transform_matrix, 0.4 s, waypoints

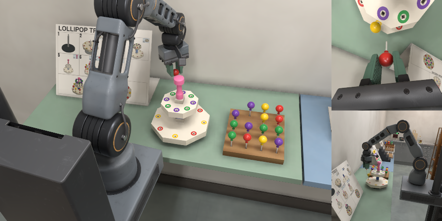R 512 -31 188, -1 -1 -100, -72 69 0, 26. Base. Camera -426 -391 894, 68 30 -67, 35 -94 -6
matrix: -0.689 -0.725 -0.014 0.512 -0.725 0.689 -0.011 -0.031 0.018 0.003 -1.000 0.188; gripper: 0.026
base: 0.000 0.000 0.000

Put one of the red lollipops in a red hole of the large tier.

matrix: -0.637 -0.771 -0.009 0.472 -0.771 0.637 -0.002 -0.014 0.007 0.005 -1.000 0.145; gripper: 0.020
